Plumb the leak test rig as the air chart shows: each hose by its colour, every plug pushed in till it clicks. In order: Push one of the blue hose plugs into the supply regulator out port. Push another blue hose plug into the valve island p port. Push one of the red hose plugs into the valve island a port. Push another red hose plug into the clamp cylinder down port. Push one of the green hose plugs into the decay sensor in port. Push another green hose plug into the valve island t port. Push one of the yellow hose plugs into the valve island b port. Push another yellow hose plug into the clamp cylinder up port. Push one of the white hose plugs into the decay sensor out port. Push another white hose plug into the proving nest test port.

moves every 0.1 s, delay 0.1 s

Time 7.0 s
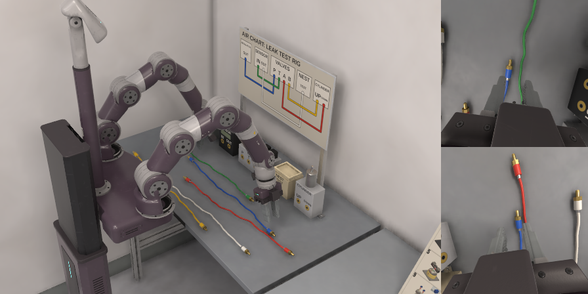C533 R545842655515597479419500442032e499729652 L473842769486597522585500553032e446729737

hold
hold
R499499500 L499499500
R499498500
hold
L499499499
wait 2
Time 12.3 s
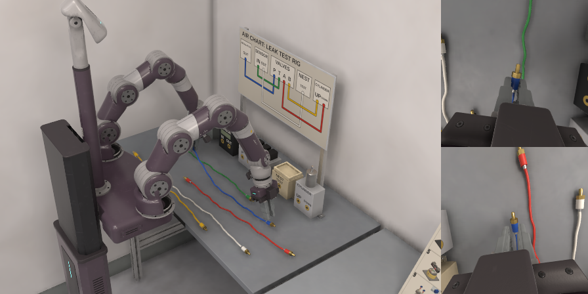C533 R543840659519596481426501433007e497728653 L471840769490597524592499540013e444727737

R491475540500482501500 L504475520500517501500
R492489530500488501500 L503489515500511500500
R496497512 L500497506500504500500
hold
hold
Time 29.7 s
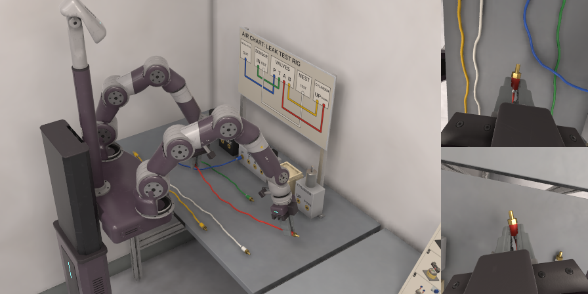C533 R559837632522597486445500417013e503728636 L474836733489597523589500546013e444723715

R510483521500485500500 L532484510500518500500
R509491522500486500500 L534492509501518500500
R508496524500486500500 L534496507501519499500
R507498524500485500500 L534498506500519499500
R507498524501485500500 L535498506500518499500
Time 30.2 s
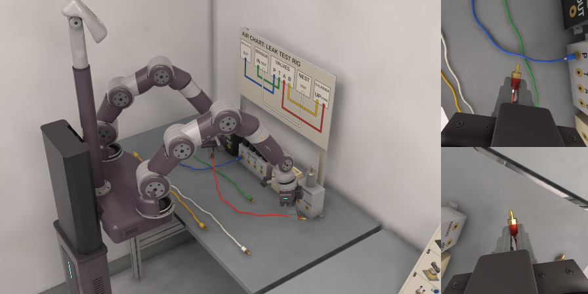C533 R565831644524597492470500405013e502725639 L493830737497597525599500513013e446724716

R507499524501486500500 L534499506500518499500
R507499524500486500500 L533500505500518499500
R504499523500485500500 L530499503500518499500
R502498521501485500500 L527499500500519499500
R499498518500486500500 L522499497500519499500
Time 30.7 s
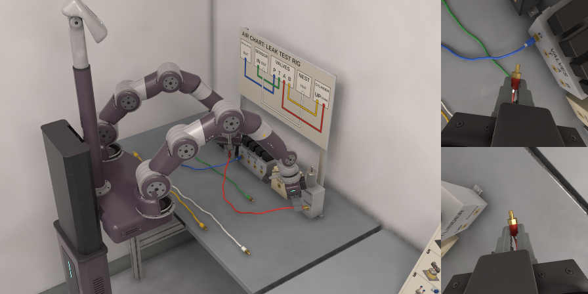C533 R569831657525597499498500400013e503728644 L511830740505597524598500478013e454730717

R496499516500486500500 L517499494500518499500
R494499514500485500500 L512499492500518499500
R493500512500485500500 L508500491500518499500
R493504510501486500500 L505504492500518500500
R494509508501486500500 L504509493500518500500
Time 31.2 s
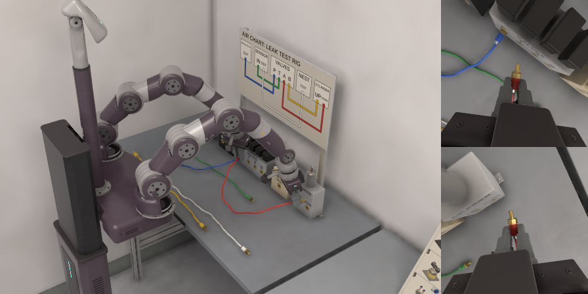C533 R567831665524597506525500403013e503728646 L519831736514597521584500446013e456733717

R495515505500486500500 L503516494500518500500
R496521504500486500500 L502522496500518500500
R499526503500486500500 L502526499500517499500
R501527503500487499500 L503527501500516499500
R505523505500492499500 L505523504500511499500
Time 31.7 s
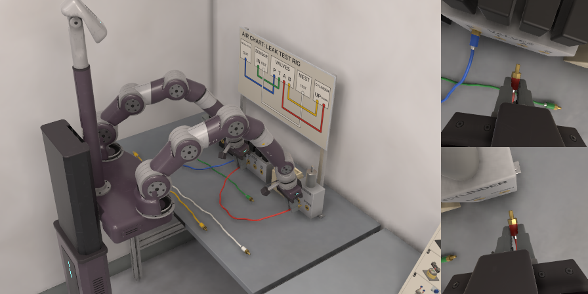C533 R566841667521597512548500412013e507734647 L521841733519597516564500423013e459738717

R508515507500496500500 L508516507500505500500
R505507505 L505508505
R501501502
L498498500500500499500
hold
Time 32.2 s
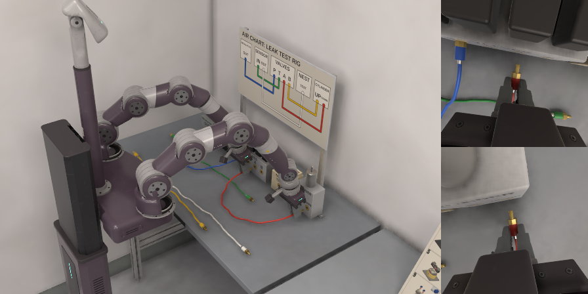C533 R569849670521597514555500416013e511741648 L525849735521597514555500417013e462745719

hold
hold
hold
L500499501
hold
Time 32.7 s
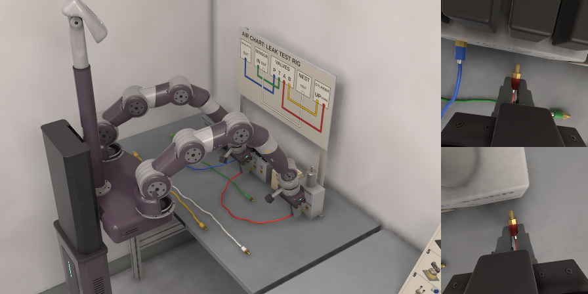C533 R569849669521597514555500416013e511741648 L525849735521597514555500417013e462745719

hold
L498499500
hold
R501499502500500499500 L500500502
R506499506 L502501506
R508499508501500498500 L505501508499500501500
R508499507 L506500508
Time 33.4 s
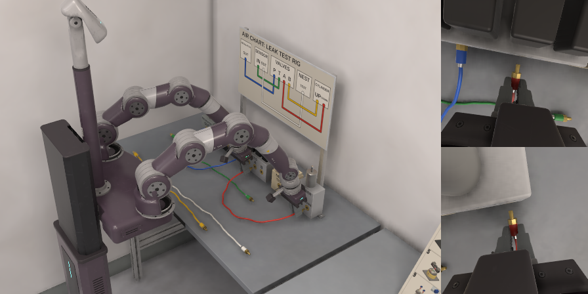C533 R571849671522597514555500416013e512742649 L526849737521597514555500417013e463746720

R508499506 L506499506
R506499505 L506498505501500499500
R505498505 L504499504
R504498504500500499500
hold
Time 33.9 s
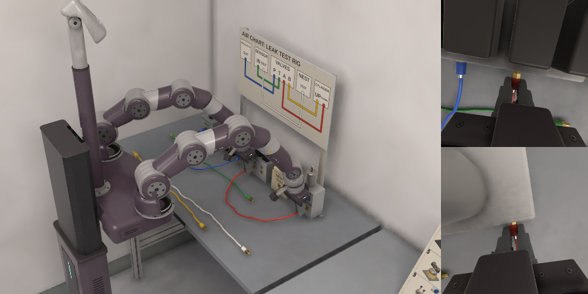C533 R574849673522597514555500416013e513745650 L529849739520597513555500417013e464749722

hold
hold
R504497503 L504498504
R507497505 L507498506
R509497507 L508498507
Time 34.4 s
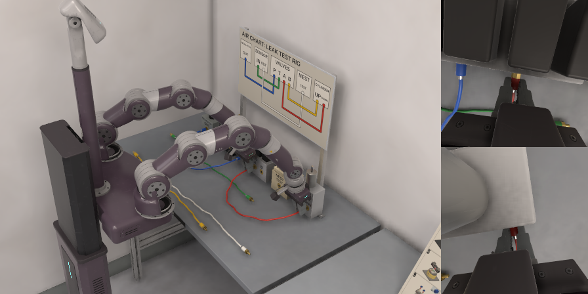C533 R574849674521597514555500416013e513746650 L530849740519597513555500417013e465750722

R511497508 L509497507
R512497509 L510497508
R512497509 L511497509
hold
hold
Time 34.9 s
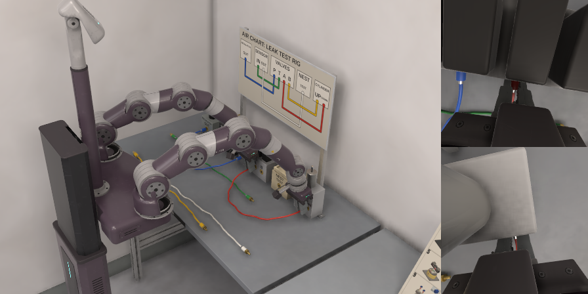C533 R576849674520597513555500416013e514748651 L531849741518598513555500417013e466753723

R505497504 L503498503
R500498501501500497519 L499498500501500497519
R499498500 L498498500
hold
hold
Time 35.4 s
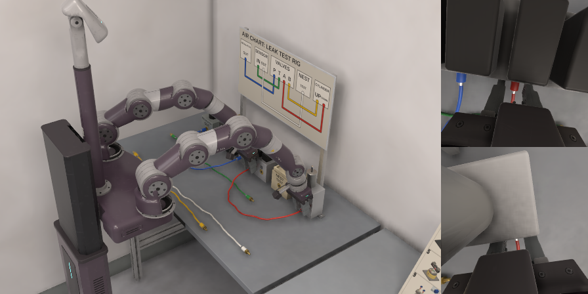C533 R576850675521597514555500416032e514747651 L531849741520597513555500417032e465751723

R497494499 L497495498
R495484498 L496484498
R492474497500501500500 L493474499500498500500
R485474497501507500500 L483474503500492500500
R479481499501513500500 L474481508500486500500
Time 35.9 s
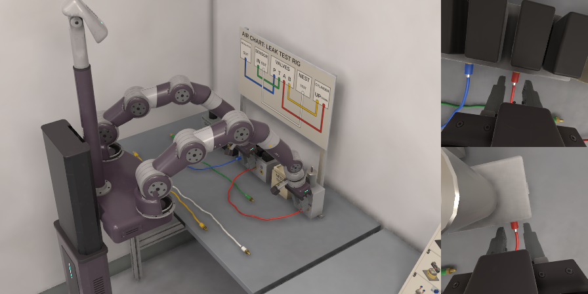C533 R574842673523596514553500415032e511741650 L529842740521597514557500418032e463745722

R479490502500516500500 L471490514500483500500
R481497506500517500500 L471497520500482501500
R481500511500517500500 L469500526499482501500
R481499513500517500500 L466500532500482500500
R479498515500518501500 L462500535500481500500
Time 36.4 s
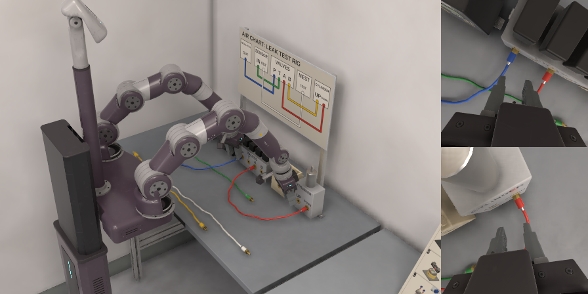C533 R564839676526596508528500404032e504732653 L515838749516597519578499438032e456736725

R477499517500518501500 L460499537500481500500
R477499517500518500500 L460499538501482501500
R477499517500517500500 L460500538501482501500
R477500517500517500500 L460500538500482500500
R478499517501518500500 L460499538500482500500
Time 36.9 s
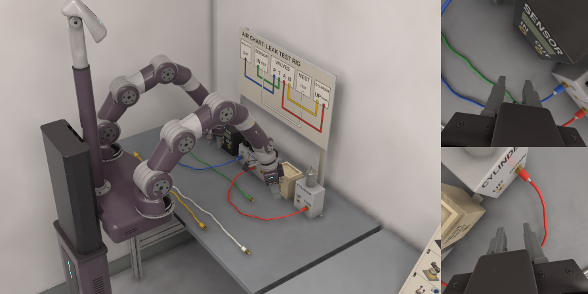C533 R552838686527596497492500400032e497731661 L493838771508597523596499471032e447731735

R477499516501518500500 L460499538501481501500
R477500516501517501500 L460499537501481501500
R477500517501517501500 L460500537501482501500
R477500517500517500500e495503508 L460500537501482501500e487500523
R478501516500517500500 L461500536500482500500
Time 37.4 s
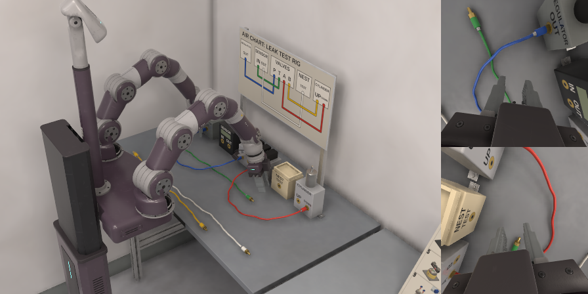C533 R540839695524596490460500409032e491731669 L472839792499597525600500506032e438730746

R479502515500517500500 L462502534500481500500
R480504513501517501500 L466504530501481501500
R483505512501517501500 L471504526501482501500
R487506509501517500500 L477505521501483501500
R489506506501516500500 L482505517501483501500
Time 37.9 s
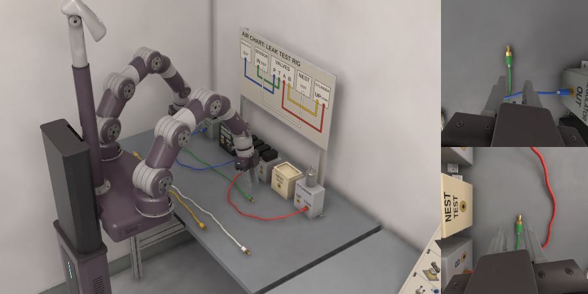C533 R530840703520596483435500424032e487734677 L455840808491597523593500536032e431733758

R492504504500513500500 L486503511501486500500
R494502502500509500500 L490502507501490500500
R497501500501505500500 L495500503501495500500
hold
hold
